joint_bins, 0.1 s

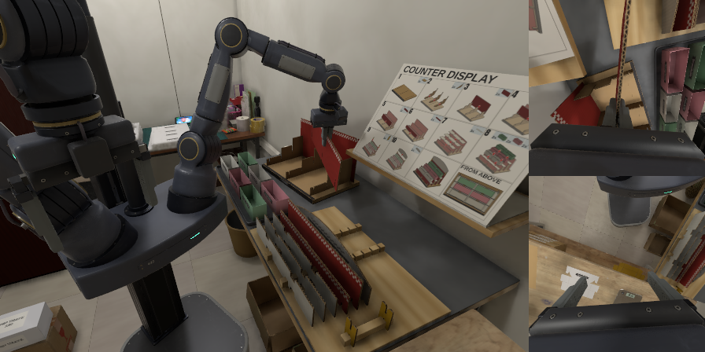R joints -9 11 15 84 -21 94 24, 407 -180 378, 0 0 -100, 0 100 0, 110. L joints 20 10 -22 90 -24 69 -76, 321 545 236, -11 15 -98, -69 -73 -4, 3. Torso joints 593. Base. Camera 759 -250 585, -60 64 -47, 74 67 -4

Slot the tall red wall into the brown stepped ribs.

128 128 128 128 128 128 128 255 137 127 123 122 135 129 118 1 128 128 128 128
